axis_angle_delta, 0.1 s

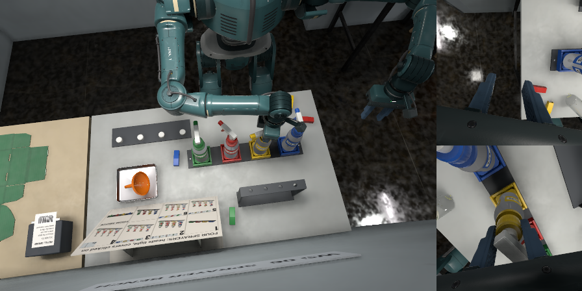R 426 34 186, -1 -1 -100, 96 -28 0, 35. L 434 374 254, 14 -4 -99, -26 -97 0, 40. Base. Camera 749 -167 1021, -34 3 -94, 13 99 -1

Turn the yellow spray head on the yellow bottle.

right position: 0.0 0.0 -0.2; rotation: 0.03 -0.03 -1.00 14.5; gripper: 0.0
left position: 0.0 0.0 0.0
base: 0.0 0.0 0.0
